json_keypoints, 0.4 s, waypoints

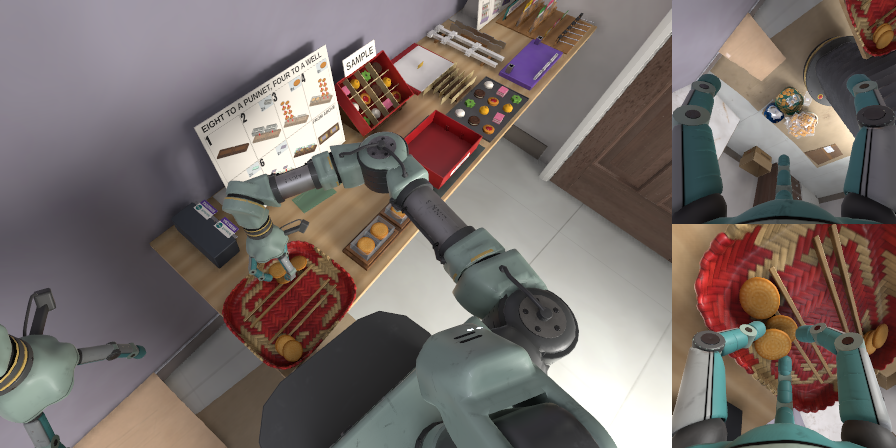R 466 -70 37, -30 -6 -95, -62 77 15, 43, tips 0 -32 146, 20 12 144, -27 17 146. L 379 304 293, 0 0 -100, 0 -100 0, 142, tips 0 82 147, 71 -41 147, -71 -41 147. Base. Camera 109 100 873, 38 -37 -85, -63 -77 5
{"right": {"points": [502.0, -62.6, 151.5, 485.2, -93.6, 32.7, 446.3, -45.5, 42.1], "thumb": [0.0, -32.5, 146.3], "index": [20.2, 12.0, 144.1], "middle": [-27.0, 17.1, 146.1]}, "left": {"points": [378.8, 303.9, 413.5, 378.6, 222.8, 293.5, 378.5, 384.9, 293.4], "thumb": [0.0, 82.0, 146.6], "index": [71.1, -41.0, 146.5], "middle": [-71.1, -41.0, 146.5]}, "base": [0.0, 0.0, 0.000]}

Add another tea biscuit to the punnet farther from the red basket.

{"right": {"points": [476.7, -70.1, 179.3, 474.8, -95.0, 59.4, 443.5, -57.4, 62.1], "thumb": [0.0, -26.5, 144.7], "index": [20.8, 12.6, 143.8], "middle": [-23.0, 9.1, 144.1]}, "left": {"points": [378.4, 302.9, 413.8, 378.3, 221.9, 293.8, 378.4, 384.0, 293.9]}, "base": [0.0, -0.1, 0.000]}
